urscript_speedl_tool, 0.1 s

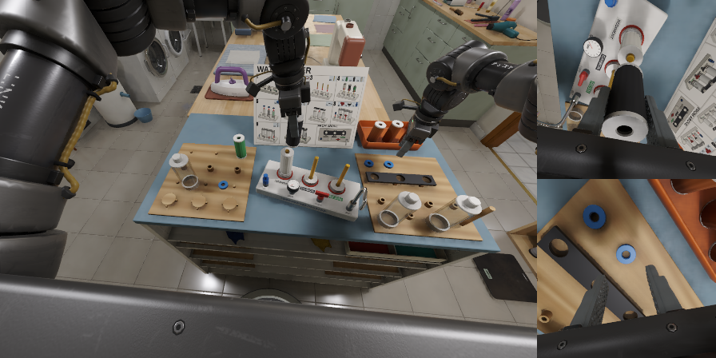R 472 484 493, 0 100 0, 50 0 87, 46. L 72 340 430, 20 98 -2, 8 0 100, 40. Camera 1465, 0 80 60, 100 0 0

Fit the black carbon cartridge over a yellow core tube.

speedl(in_tool([0.000, 0.000, 0.000, 0.00, 0.00, 0.00]), a=5) # right
rq_move(148) # right
speedl(in_tool([-0.143, -0.050, 0.043, 0.00, 0.00, 0.00]), a=5) # left
rq_move(255) # left
